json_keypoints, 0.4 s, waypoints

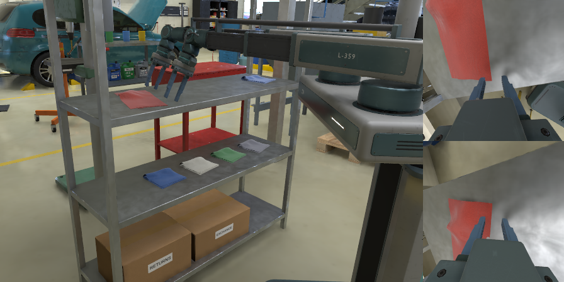R 742 -576 981, 35 18 -92, -81 -44 -39, 34. L 621 -355 982, 37 15 -92, -82 -42 -39, 34. Camera 447 947 1280, 1 -94 -34, -100 -2 3
{"right": {"points": [699.9, -597.5, 1091.7, 763.6, -563.8, 992.0, 719.6, -587.8, 970.6]}, "left": {"points": [577.4, -372.6, 1092.5, 599.1, -366.1, 971.5, 643.7, -343.5, 993.0]}}

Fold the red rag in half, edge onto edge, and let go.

{"right": {"points": [662.0, -589.7, 1104.2, 740.5, -553.5, 1017.7, 713.7, -582.9, 993.6]}, "left": {"points": [547.5, -363.4, 1107.3, 601.2, -369.1, 997.6, 637.3, -358.2, 1024.6]}}
